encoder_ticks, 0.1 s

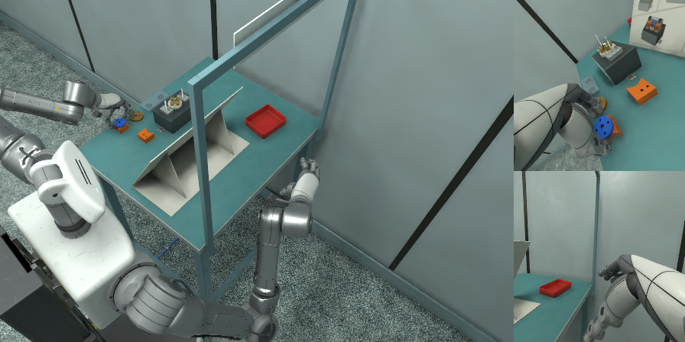R joints 27 24 -3 129 38 -74 41, 645 -167 164, 34 63 -70, 89 2 45, 104, tips 9 -10 133, 25 112 135, 7 113 135, -11 113 131. L joints 94 121 -128 136 39 -33 65, 437 515 38, 0 0 -100, -100 -9 0, 53, tips 13 -16 134, 26 -85 136, 7 -85 135, -11 -44 71. Torso joints 640. Base. Camera -19 -591 1220, 45 39 -80, 70 -71 5
2353,2316,2018,3516,2483,1211,2513,104,9,-10,133,25,112,135,7,113,135,-11,113,131,3114,3424,593,3592,2493,1674,2787,53,13,-16,134,26,-85,136,7,-85,135,-11,-44,71,640,0,0,2048

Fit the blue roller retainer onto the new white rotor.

2351,2315,2018,3515,2483,1213,2512,104,9,-10,133,25,112,135,7,113,135,-11,113,131,3118,3420,577,3589,2471,1681,2804,53,13,-16,134,26,-85,136,7,-85,135,-11,-44,70,642,0,0,2048
